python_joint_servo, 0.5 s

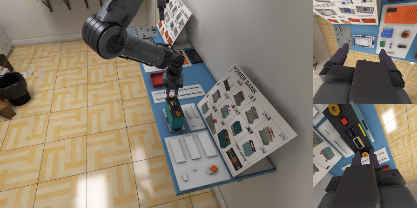R joints -51 8 -13 111 10 -59 132, 80 -212 946, 0 0 -100, -81 58 0, 28. L joints -24 29 -12 125 5 -90 -7, 324 329 1114, 20 30 -93, -41 -84 -35, 94. Torso joints 757. Base. Camera -316 -783 1622, 32 60 -73, 88 -48 0
right.servo_j([-0.896, 0.144, -0.221, 1.936, 0.172, -1.026, 2.298])
right.gripper.move(0.028)
left.servo_j([-0.415, 0.505, -0.203, 2.180, 0.092, -1.571, -0.130])
left.gripper.move(0.094)
torso.move(0.757)
base.move(0.000, 0.000, 0.000)

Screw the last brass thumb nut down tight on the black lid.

right.servo_j([-0.749, 0.545, -0.512, 1.941, 0.011, -1.046, 1.813])
left.servo_j([-0.416, 0.504, -0.201, 2.183, 0.092, -1.573, -0.132])
torso.move(0.756)
